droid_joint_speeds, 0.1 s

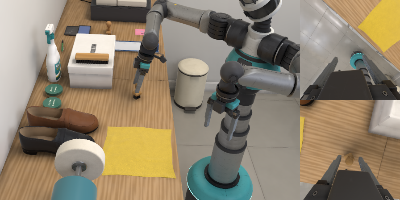R joints 90 85 -98 122 74 -81 78, 340 -354 63, 16 -13 -98, -62 -78 0, 56. L joints 104 35 -91 84 -79 98 -130, 459 140 201, 0 0 -100, 0 -100 0, 80. Torso joints 280. Camera 1314 557 999, -61 -52 -60, -68 73 7

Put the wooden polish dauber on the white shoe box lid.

[-0.03, -0.01, -0.01, 0.00, -0.02, 0.03, 0.02, 0.30, 0.00, 0.00, 0.00, 0.00, 0.00, 0.00, 0.00, 0.00, 0.000]
